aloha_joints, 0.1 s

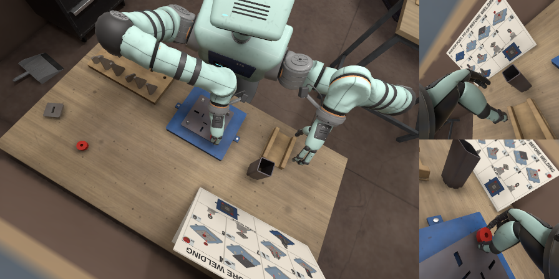R joints 141 44 -90 122 -128 89 -106, 463 40 58, 0 0 -100, 97 23 0, 17, tips 10 20 105, 14 61 105, 5 37 59. L joints 120 103 -52 131 137 -117 104, 449 276 182, 0 0 -100, -99 -13 0, 68, tips 13 1 104, 17 -79 105, 3 -80 105. Torso joints 80. Base. Camera 696 20 690, -32 1 -95, -33 94 12
[2.086, 1.802, -0.902, 2.283, 2.391, -2.041, 1.820, 0.84, 0.013, 0.001, 0.104, 0.017, -0.079, 0.105, 0.003, -0.080, 0.105, 2.461, 0.771, -1.563, 2.132, -2.229, 1.551, -1.851, 0.21, 0.010, 0.020, 0.105, 0.014, 0.061, 0.105, 0.005, 0.037, 0.059, 0.080, 0.000, 0.000, 0.000]

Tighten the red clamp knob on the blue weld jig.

[2.085, 1.803, -0.902, 2.283, 2.390, -2.040, 1.819, 0.84, 0.013, 0.001, 0.104, 0.017, -0.080, 0.105, 0.004, -0.080, 0.105, 2.462, 0.770, -1.563, 2.131, -2.228, 1.552, -1.852, 0.03, 0.014, 0.018, 0.105, 0.011, 0.063, 0.105, 0.005, 0.037, 0.058, 0.080, 0.000, 0.000, 0.000]
